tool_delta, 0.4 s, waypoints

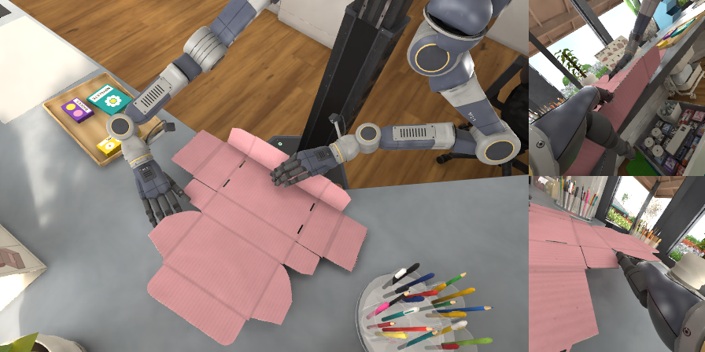R -152 807 374, 36 90 -24, 38 -38 -84, 28, tips 56 104 74, 27 141 101, 5 154 102, -17 145 98, -40 123 85. L 160 775 467, -47 87 -17, 81 50 32, 96, tips 15 12 123, 21 -105 124, 4 -106 125, -12 -106 121, -28 -101 104. Base. Camera 1554, 10 86 51, 99 -11 0

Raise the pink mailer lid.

R500499499500500499500t500500500i500503496m500499500r500500501l500499501 L497491499485490483500t500499501i500500501m500500500r500500500l500497499 B500500500
